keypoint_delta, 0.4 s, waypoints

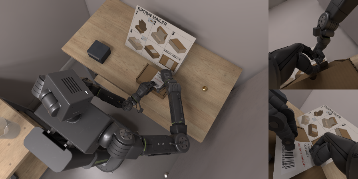R 169 1125 476, -5 96 29, -17 -29 94, 0, tips 18 37 67, 15 39 104, 5 37 63, -9 34 56, -19 33 50. L 110 1104 396, 76 40 51, -20 89 -41, 27, tips 13 -18 104, 20 -57 105, 5 -57 105, -9 -34 55, -18 -33 49. Base. Camera 1200, -1 95 32, 100 1 0

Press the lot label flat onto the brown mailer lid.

R499496499501501497501502497t501500500i499504501m500499500r500500501l500500500 L416479530501496503499504499t500498500i500500500m500500500r500500500l500500501 B500500500
